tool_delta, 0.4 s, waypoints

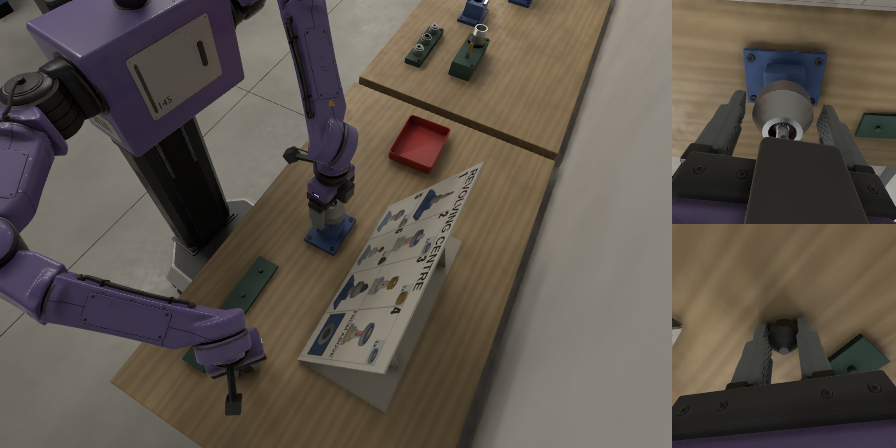R -153 793 162, 0 100 0, -93 0 -36, 29. L 9 715 472, 0 100 0, -60 0 -80, 78. Base. Camera 809, 2 85 52, 100 -3 0

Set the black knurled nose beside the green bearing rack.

R500500501500500500519 L501501501500500500460 B500500500
